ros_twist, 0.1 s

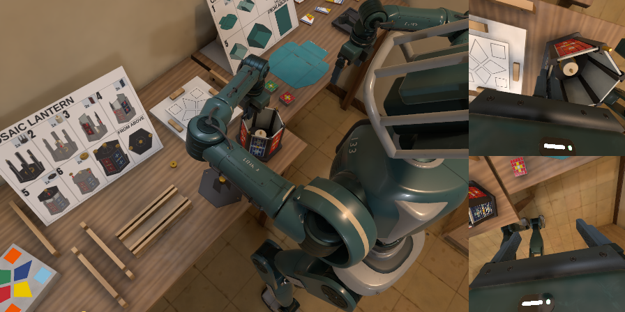R 343 -293 233, 0 0 -100, 0 -100 0, 110. L 475 -8 115, 0 0 -100, -100 -9 0, 5. Base. Camera 18 544 1039, 34 -38 -86, -67 -74 6

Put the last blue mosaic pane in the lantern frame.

right_twist: {linear: {x: 0.000, y: 0.000, z: 0.000}, angular: {x: 0.00, y: 0.00, z: 0.00}}
right_gripper: {position: 0.110}
left_twist: {linear: {x: 0.000, y: 0.000, z: 0.000}, angular: {x: 0.00, y: 0.00, z: 0.00}}
left_gripper: {position: 0.020}
cmd_vel: {linear: {x: 0.000, y: 0.000}, angular: {z: 0.00}}
